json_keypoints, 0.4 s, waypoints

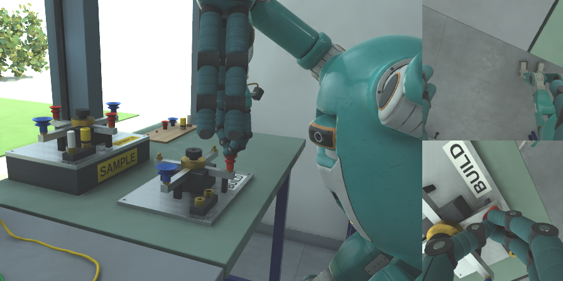R 370 84 931, 1 1 -100, -67 75 0, 0, tips 0 -4 144, 12 3 144, -12 2 145. L 391 465 1088, 0 0 -100, 0 -100 0, 126, tips 0 75 145, 12 -74 147, -12 -74 147. Base. Camera 390 827 1150, 3 -96 -26, -100 -4 3
{"right": {"points": [369.5, 82.4, 1051.2, 376.8, 76.2, 931.2, 363.5, 91.1, 931.3], "thumb": [0.0, -3.7, 143.6], "index": [11.5, 2.8, 144.4], "middle": [-11.5, 2.5, 144.8]}, "left": {"points": [391.4, 465.2, 1208.4, 391.5, 392.1, 1088.4, 391.4, 538.2, 1088.4], "thumb": [0.0, 75.1, 145.4], "index": [11.5, -74.1, 146.5], "middle": [-11.5, -74.1, 146.5]}, "base": [0.0, 0.0, 0.000]}

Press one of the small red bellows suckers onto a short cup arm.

{"right": {"points": [369.8, 82.4, 1038.8, 377.0, 75.7, 918.7, 363.5, 90.8, 918.8], "thumb": [0.0, -4.6, 143.6], "index": [11.5, 6.4, 146.1], "middle": [-11.5, 5.5, 145.8]}, "left": {"points": [392.1, 465.4, 1208.2, 392.1, 392.3, 1088.2, 392.0, 538.4, 1088.1]}}
